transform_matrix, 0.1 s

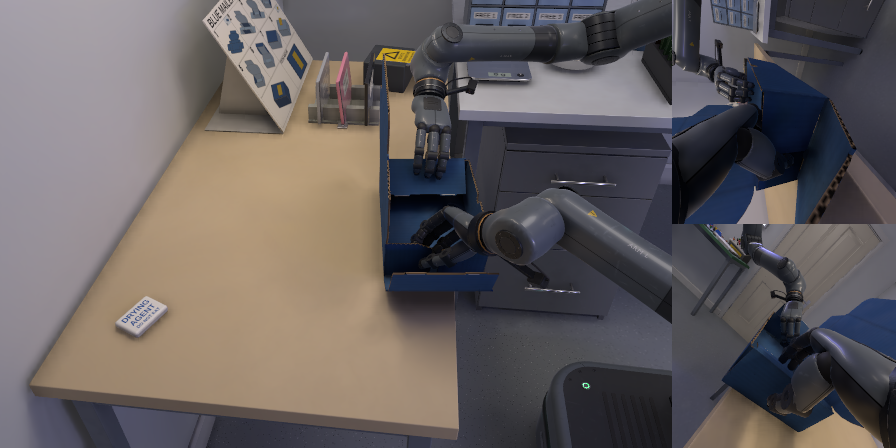R 578 -103 64, 6 38 -92, -13 92 37, 49, tips 17 14 123, 27 80 125, 6 80 124, -16 80 121. L 576 130 37, 69 3 -72, -4 100 0, 0, tips 17 -38 122, 24 -52 124, 6 -50 124, -13 -49 121. Base. Camera 586 866 699, 15 -76 -63, -99 -17 -3
right matrix: -0.990 -0.129 0.060 0.578 -0.097 0.921 0.378 -0.103 -0.104 0.368 -0.924 0.064; gripper: 0.049; thumb: 0.017 0.014 0.123; index: 0.027 0.080 0.125; middle: 0.006 0.080 0.124; ring: -0.016 0.080 0.121
left matrix: -0.722 -0.044 0.691 0.576 -0.030 0.999 0.032 0.130 -0.692 0.002 -0.722 0.037; gripper: 0.000; thumb: 0.017 -0.038 0.122; index: 0.024 -0.052 0.124; middle: 0.006 -0.050 0.124; ring: -0.013 -0.049 0.121
base: 0.000 0.000 0.000

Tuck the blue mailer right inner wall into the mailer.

right matrix: -0.990 -0.129 0.060 0.579 -0.097 0.922 0.375 -0.103 -0.104 0.365 -0.925 0.062; index: 0.026 0.079 0.125; middle: 0.006 0.080 0.125; ring: -0.015 0.079 0.121
left matrix: -0.729 -0.044 0.683 0.579 -0.031 0.999 0.031 0.131 -0.684 0.002 -0.730 0.035; thumb: 0.022 -0.066 0.109; index: 0.022 -0.032 0.114; middle: 0.006 -0.044 0.120; ring: -0.013 -0.046 0.120
